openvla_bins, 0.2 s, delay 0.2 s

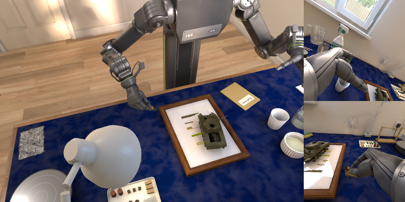R -11 25 904, 64 55 53, -7 73 -68, 0, tips 13 33 105, 14 46 105, 5 37 55, -8 34 49, -18 34 44. L 503 -95 794, -71 69 -13, -64 -56 52, 81, tips 13 10 103, 18 -89 104, 3 -89 105, -11 -90 102, -24 -88 86. Camera 780, -5 -66 -75

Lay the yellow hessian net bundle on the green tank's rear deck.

135 128 120 126 127 126 0 128 127 129 128 129 129 128 128 129 128 128 129 128 127 129 128 128 128 128 128 128 255 128 128 128 128 128 128 128 128 128 128 128 128 128 128 128
